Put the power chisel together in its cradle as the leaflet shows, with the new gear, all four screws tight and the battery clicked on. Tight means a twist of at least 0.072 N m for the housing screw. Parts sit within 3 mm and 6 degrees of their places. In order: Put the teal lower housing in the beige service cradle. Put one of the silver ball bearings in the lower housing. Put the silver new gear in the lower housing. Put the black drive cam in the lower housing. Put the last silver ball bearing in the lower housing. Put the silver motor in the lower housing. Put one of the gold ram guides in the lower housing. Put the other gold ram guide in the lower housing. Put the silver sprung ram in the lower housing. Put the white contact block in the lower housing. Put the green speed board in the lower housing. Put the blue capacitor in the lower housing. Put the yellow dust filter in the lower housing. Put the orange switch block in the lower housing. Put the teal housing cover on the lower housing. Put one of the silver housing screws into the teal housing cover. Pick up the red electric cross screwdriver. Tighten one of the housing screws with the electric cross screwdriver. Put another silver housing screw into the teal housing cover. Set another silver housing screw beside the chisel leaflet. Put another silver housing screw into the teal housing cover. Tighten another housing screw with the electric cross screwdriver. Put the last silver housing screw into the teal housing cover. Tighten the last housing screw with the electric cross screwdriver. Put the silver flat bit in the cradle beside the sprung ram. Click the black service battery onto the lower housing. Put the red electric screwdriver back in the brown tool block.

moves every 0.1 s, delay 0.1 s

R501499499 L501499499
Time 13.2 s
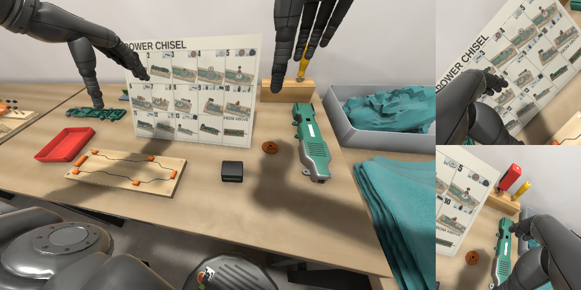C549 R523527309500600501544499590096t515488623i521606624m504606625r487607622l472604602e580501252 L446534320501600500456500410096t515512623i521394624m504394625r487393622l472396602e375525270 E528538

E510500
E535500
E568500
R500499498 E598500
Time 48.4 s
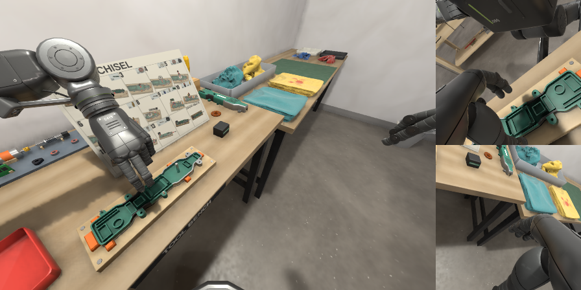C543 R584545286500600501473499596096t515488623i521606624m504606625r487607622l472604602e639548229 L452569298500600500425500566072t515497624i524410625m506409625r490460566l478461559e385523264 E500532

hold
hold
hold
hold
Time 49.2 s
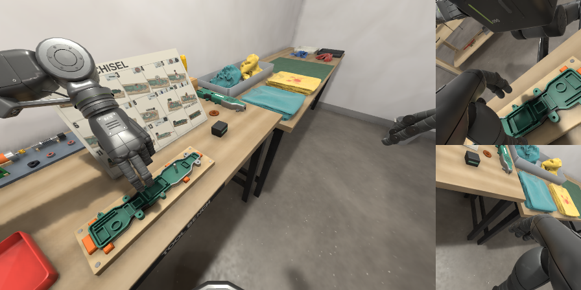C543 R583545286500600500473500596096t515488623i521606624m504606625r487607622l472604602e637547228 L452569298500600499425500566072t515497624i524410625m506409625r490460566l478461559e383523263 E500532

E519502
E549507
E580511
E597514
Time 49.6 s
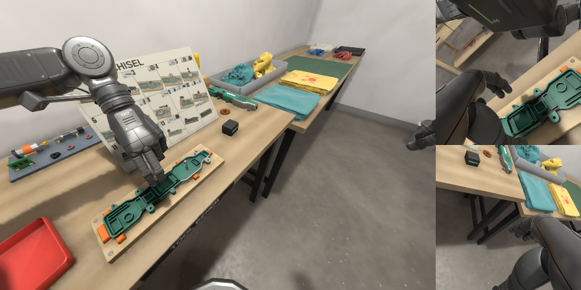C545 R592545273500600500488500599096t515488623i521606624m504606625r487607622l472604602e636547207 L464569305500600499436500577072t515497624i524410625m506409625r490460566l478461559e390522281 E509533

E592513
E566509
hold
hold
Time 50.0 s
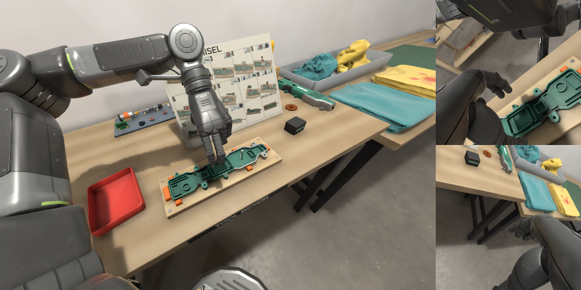C546 R602545242500600501520500598096t515488623i521606624m504606625r487607622l472604602e624547166 L491568313499600499463500593072t515497624i524410625m506409625r490460566l478461559e413522313 E528535

hold
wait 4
Lt500501500i499499500m500502499
Lt500505501i497494501m499517494
Lt500510500i494489500m499535479
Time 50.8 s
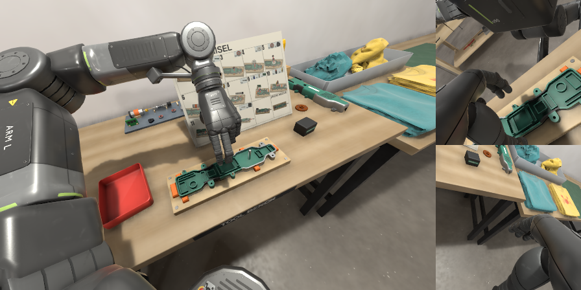C546 R602545241500600501521500598096t515488623i521606624m504606625r487607622l472604602e622547164 L492568313499600500465500594072t515497624i524409625m506411625r490460566l478461559e415522314 E529535

Lt500513499i493488499m500541458
Lt500510498i494492498m501527458
Li498496499m501511473
Li499499499
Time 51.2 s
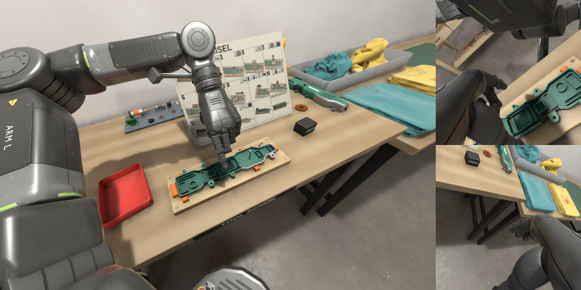C546 R602545241500600501521500598096t515488623i521606624m504606625r487607622l472604602e622547164 L492568313499600499465500594070t515511623i516395624m506455580r490460566l478461559e415522314 E529535

Lm500501497
Lt500496501i499501500
L495498500500497500500t500488502i499503501
L490497501500492500500t500485501i500508501
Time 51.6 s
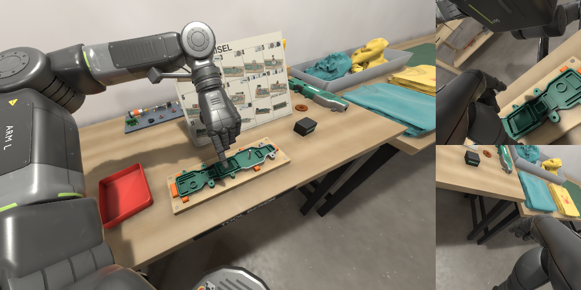C546 R602545241500600501521500598096t515488623i521606624m504606625r487607622l472604602e622547164 L492568313499600499464500593067t515510623i515399625m506457575r490460566l478461559e414522314 E529535

L484497501500487500500t500486496i500510500
L480497500500483500500t500490491i500509497
L478496500500482500500t501489484i500508491
L478496500500482500500t501491486i501511484
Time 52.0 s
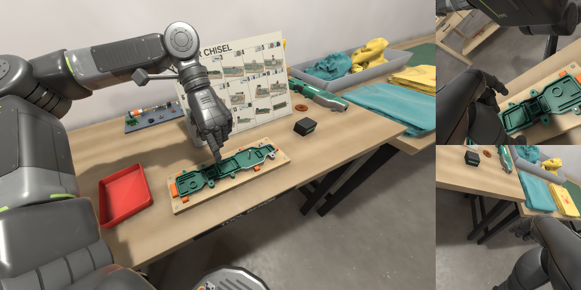C546 R602545241500600501521500598096t515488623i521606624m504606625r487607622l472604602e623547164 L485567313499600499447500585042t515491618i515411624m506457575r490460566l478461559e403525309 E529535

L478496500500481500500t501489491i501511485
L479496500500481500500t500495497i501510491
L479496500500481500500t500496499i501508497
L478496501500482500500t500496499i500504499
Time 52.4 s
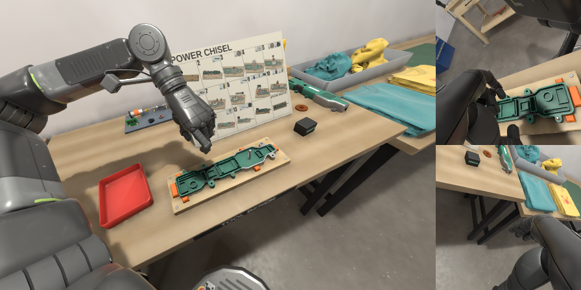C546 R602545241500600501521500598096t515488623i521606624m504606625r487607622l472604602e623547164 L475566313500600499423500564024t516480607i517427608m506457575r490460566l478461559e391531301 E529535

L478496502500482500500i500503500
L478496502500481500500i500501500
L478496502500481500500t500502500i500502500
L477496502500481500500t500502500i500501500
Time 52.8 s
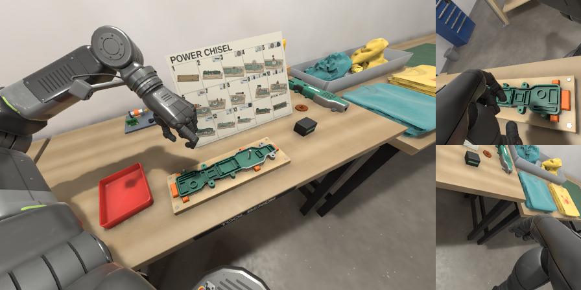C546 R602544241500600501521500598096t515488623i521606624m504606625r487607622l472604602e623547164 L466564314500600499409501541019t517477606i517430608m506457575r490460566l478461559e382541293 E529535

L475496506500481501500t500499500i500502499
L472497511500482501500t500498500i500499500
L469497518500482500500i500499500
L468498524500481500500
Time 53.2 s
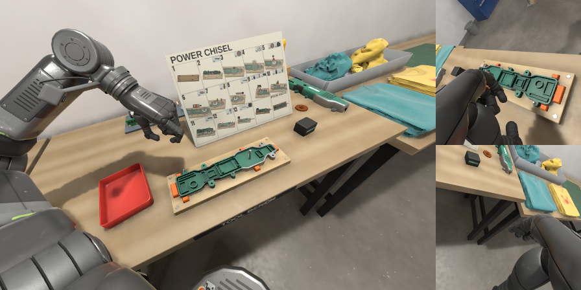C546 R602544241500600501521499598096t515488623i521606624m504606625r487607622l472604602e623547164 L457563317500600499402501519018t516477606i517430607m506457575r490460566l478461559e377552287 E529535

L468499526500481501500
L469499525500482501500
L469499525501482501500
L469499526501481501500
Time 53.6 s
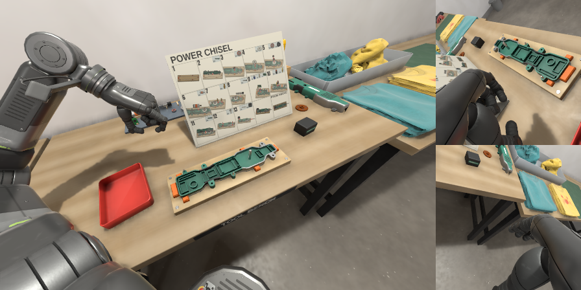C546 R602544241500600501521499598096t515488623i521606624m504606625r487607622l472604602e623547164 L443563327501600499400501492018t516476606i517430607m506457575r490460566l478461559e375559284 E529535

L469500526500481501500e497506494
L470501527500481500500
L477504535500483500500
L486506545501486501500
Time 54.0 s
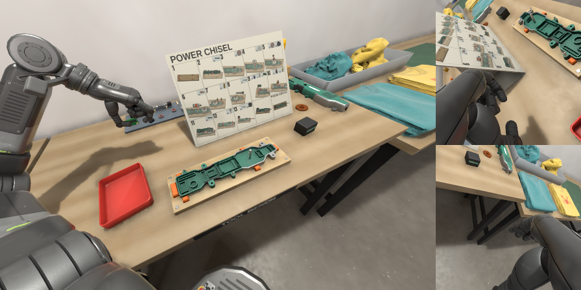C546 R602544241500600501521499598096t515488623i521606624m504606625r487607622l472604602e623546164 L430563338501600499406501465018t516476606i517430607m506457575r490460566l478461559e375561282 E529535

L492510550501489501500
L495513552501490501500
L497514552501491501500
L500514553501491500500
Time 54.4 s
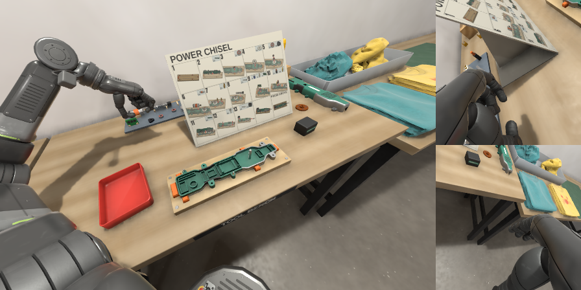C546 R602544241500600501521499598096t515488623i521606624m504606625r487607622l472604602e623546164 L426569361501600499414500448018t516476606i517430607m506457575r490460566l478461559e377551288 E529535

L500513551501491500500
L498512550501490500500
L498509540501492500500
L499506528502495500500
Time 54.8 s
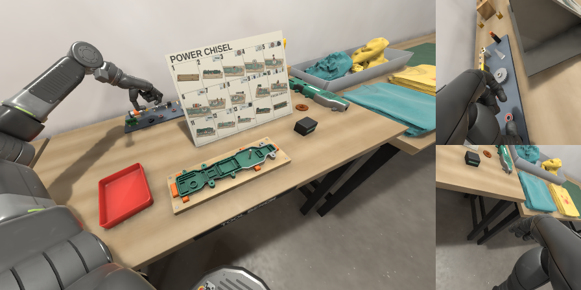C546 R602544241500600501521500598096t515488623i521606624m504606625r487607622l472604602e623546164 L425574381501600498422500438018t516476606i517430607m506457575r490460566l478461559e385540296 E529535

L500503516502497501500
hold
hold
hold
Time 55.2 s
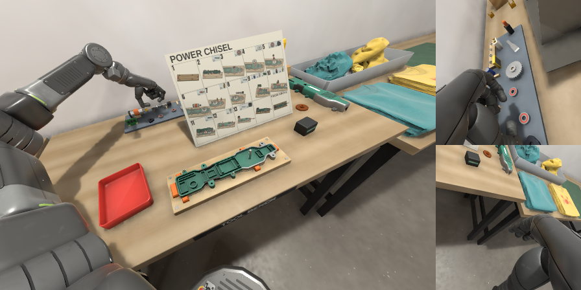C546 R602544241500600500521500598096t515488623i521606624m504606625r487607622l472604602e623546164 L424575385500600499423500436018t516476606i517430607m506457575r490460566l478461559e387539299 E529535

hold
hold
L502498499
hold
L502498499
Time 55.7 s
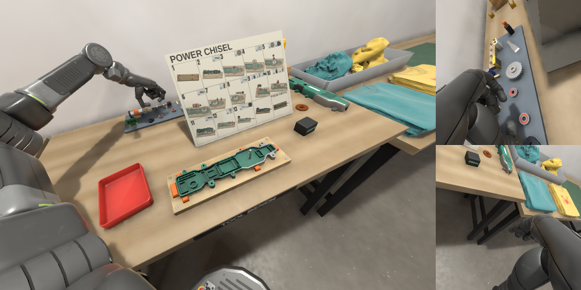C546 R602544241500600500521500598096t515488623i521606624m504606625r487607622l472604602e623546164 L425575385500600500423500436018t516476606i517430607m506457575r490460566l478461559e387539299 E529535

hold
hold
L500499499
L500501499500496499500
L500503499500492499500
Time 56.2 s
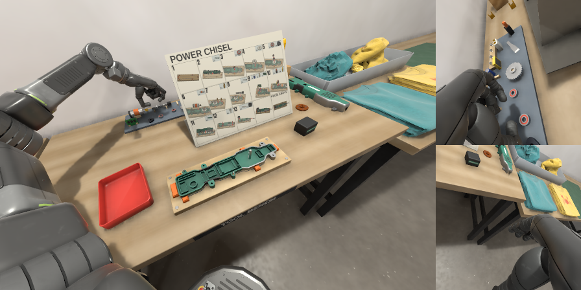C546 R602544241500600500521500598096t515488623i521606624m504606625r487607622l472604602e623546164 L425575385501600500425500434018t516476606i517430607m506457575r490460566l478461559e386539298 E529535

L500505500500488500500
L499506500500485500500
L499507500500484500500
L498507500500483500500
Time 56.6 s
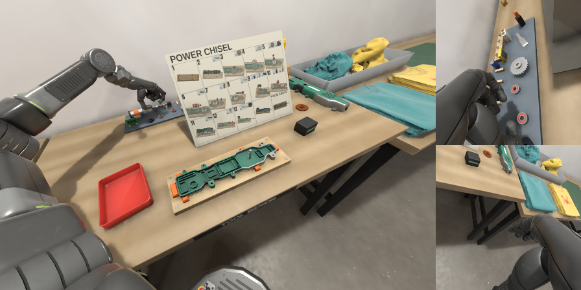C546 R602544241500600500521500598096t515488623i521606624m504606625r487607622l472604602e623546164 L425578385501600500439500421018t516476606i517430607m506457575r490460566l478461559e384541296 E529535

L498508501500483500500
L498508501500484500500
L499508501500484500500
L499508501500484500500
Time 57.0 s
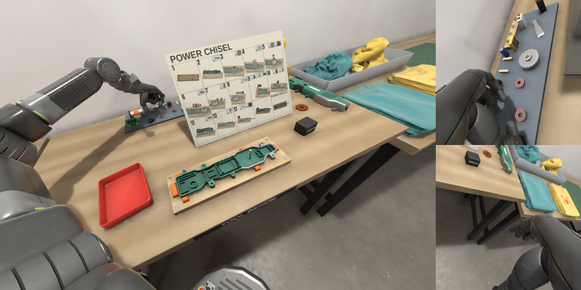C546 R602544241500600500521500598096t515488623i521606624m504606625r487607622l472604602e623546164 L424582386501600500460500408018t516476606i517430607m506457575r490460566l478461559e382543294 E529535

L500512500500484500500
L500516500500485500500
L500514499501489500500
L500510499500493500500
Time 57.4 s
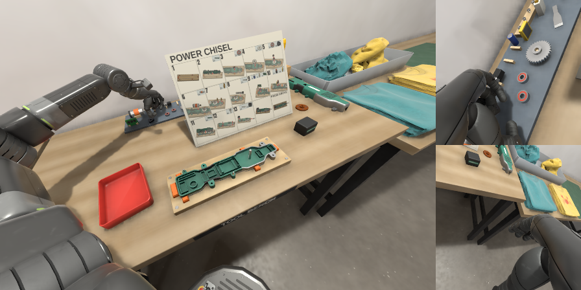C546 R602544241500600500521500598096t515488623i521606624m504606625r487607622l472604602e623546164 L424588386501600500479501402018t516476606i517430607m506457575r490460566l478461559e382544294 E529535

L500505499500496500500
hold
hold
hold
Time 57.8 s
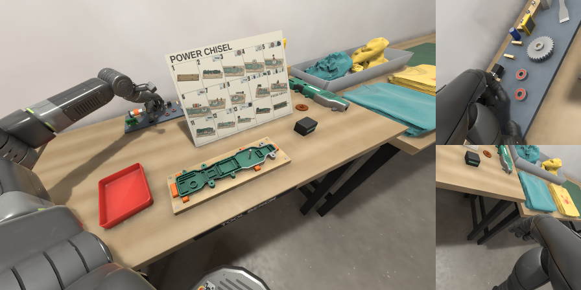C546 R602544241500600500521500598096t515488623i521606624m504606625r487607622l472604602e623546164 L424589386501600500483501401018t516476606i517430607m506457575r490460566l478461559e382545294 E529535

L500498500500505500500
L501497500500509500500
L503496501500513500500
L504495501500516500500
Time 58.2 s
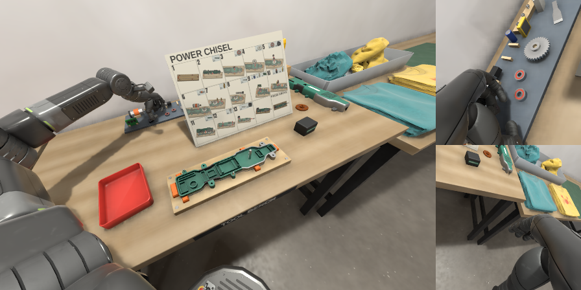C546 R602544241500600500521500598096t515488623i521606624m504606625r487607622l472604602e623546164 L425588387501600500469500405018t516476606i517430607m506457575r490460566l478461559e382544294 E529535

L504495501500517500500
L504495501500518500500
L504496501500518500500
L504496501501517500500
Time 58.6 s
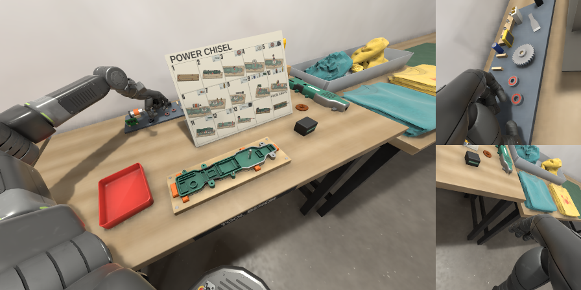C546 R602544241500600501521500598096t515488623i521606624m504606625r487607622l472604602e623546164 L426587387501600500449500414018t516476606i517430607m506457575r490460566l478461559e384542296 E529535

L504497501501517500500e506499508
L504498501500517500500
L504501501500518501500
L505500502500518500500
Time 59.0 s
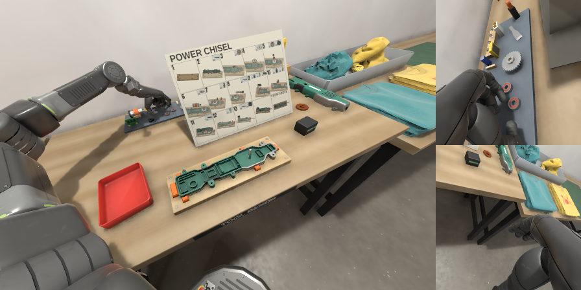C546 R602544240500600500521500598096t515488623i521606624m504606625r487607622l472604602e623546164 L428587388501600500429500430018t516476606i517430607m506457575r490460566l478461559e387541299 E529535

L504501501500517500500
L504501502500517500500
L504501502500517500500
L505501501500517500500
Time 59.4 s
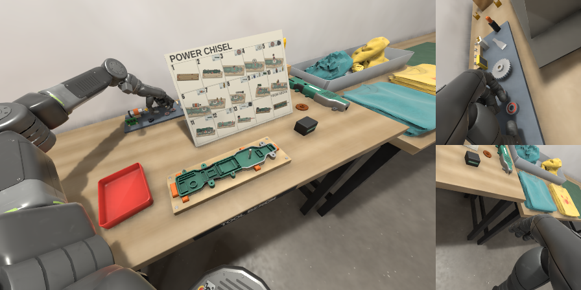C546 R602544240500600501521500598096t515488623i521606624m504606625r487607622l472604602e623546164 L429588389501600499414500449018t516476606i517430607m506457575r490460566l478461559e392539305 E529535

L505501501500518500500
L504501502500517500500
L504500502500513500500
L503500501500508500500
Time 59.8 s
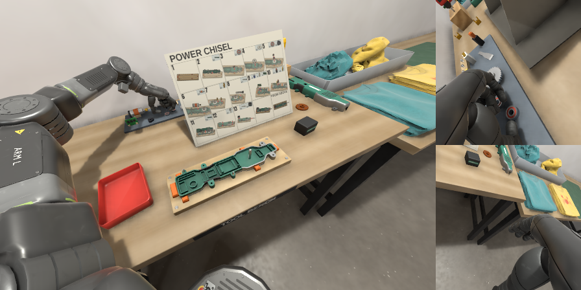C546 R602544240500600500521500598096t515488623i521606624m504606625r487607622l472604602e623546164 L431588390501600499404500471018t516476606i517430607m506457575r490460566l478461559e400539311 E529535

L501499500500504500500
hold
hold
hold
hold
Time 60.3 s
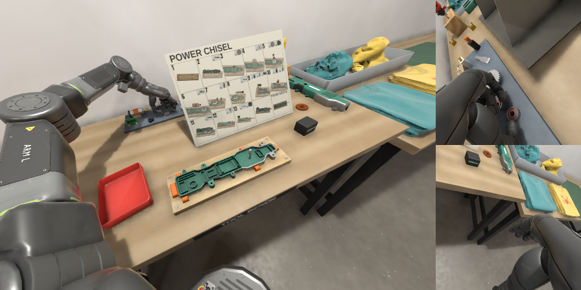C546 R602544240500600500521500598096t515488623i521606624m504606625r487607622l472604602e623546164 L431589390501600499403500474018t516476606i517430607m506457575r490460566l478461559e401539312 E529535

hold
L499499499
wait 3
L499501499
L499504499
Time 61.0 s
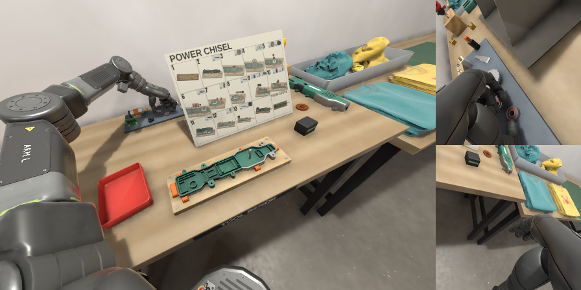C546 R602544240500600500521500598096t515488623i521606624m504606625r487607622l472604602e623546164 L431589390501600499403500474018t516476606i517430607m506457575r490460566l478461559e401539312 E529535

L499505499501500500500
L500505500
L500505499
L500504499
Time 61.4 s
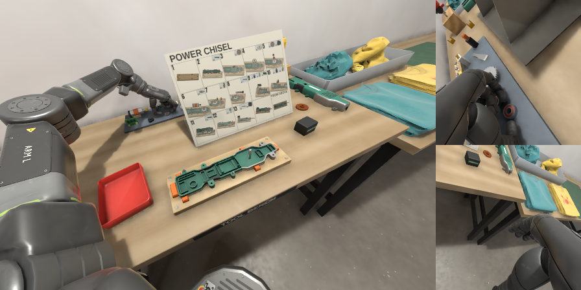C546 R602544240500600500521500598096t515488623i521606624m504606625r487607622l472604602e623546164 L431592390500600500403500474018t516476606i517430607m506457575r490460566l478461559e401540312 E529535

L500503499
L500502499
hold
hold
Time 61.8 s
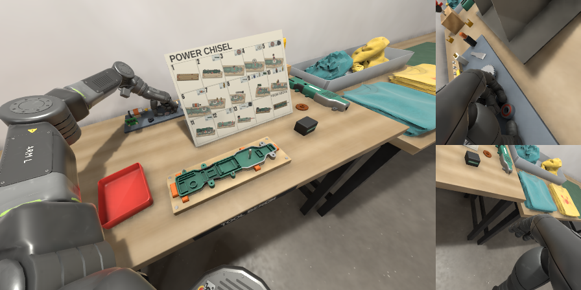C546 R602544240500600500521500598096t515488623i521606624m504606625r487607622l472604602e623546164 L431593391501600500403501474018t516476606i517430607m506457575r490460566l478461559e400541312 E529535

hold
L499501498
L500502498i500499501
L500502498
hold
Lt501501501
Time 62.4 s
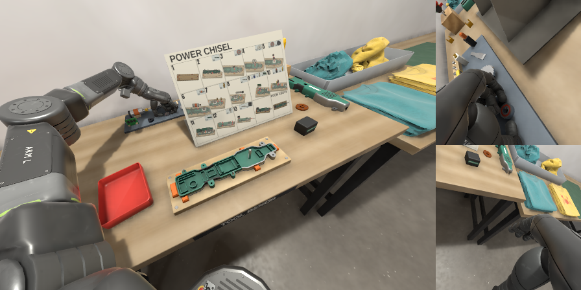C546 R602544240500600500521500598096t515488623i521606624m504606625r487607622l472604602e623546164 L431593390501600500403501474018t516476606i517430607m506457575r490460566l478461559e400541312 E529535

Li499499502
Lt501498501i500502502
Lt501495500i500504501
Li501505500
Li501505500
Li500504500
